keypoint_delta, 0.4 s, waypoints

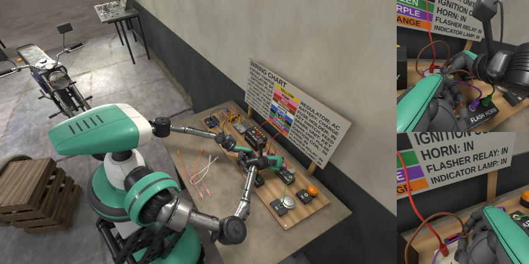R 335 936 676, 17 71 68, 97 -2 -23, 0, tips 18 35 105, 19 55 108, 6 45 62, -11 43 56, -22 42 50. L 201 924 614, 25 57 -79, -96 3 -28, 0, tips 18 -35 106, 19 -55 108, 6 -45 63, -10 -43 56, -22 -42 51. Base. Camera 984, -6 72 69, 100 8 0

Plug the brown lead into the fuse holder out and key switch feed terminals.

R501516499499501498499501498t502519489i505481486m500500500r500499500l501499501 L501502500495500499503500501t502481489i504518488m500500500r500501500l500500500 B500500500
